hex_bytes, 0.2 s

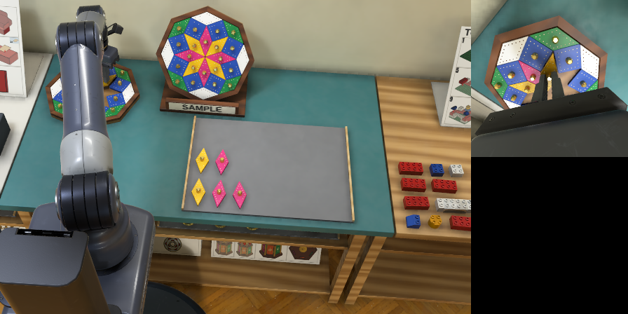R -362 1248 1270, 0 100 0, 92 0 -39, 11. Base. Camera 1296, 3 79 61, 100 -4 0

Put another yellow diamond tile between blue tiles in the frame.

7FE7FE850800800800FFF800800800
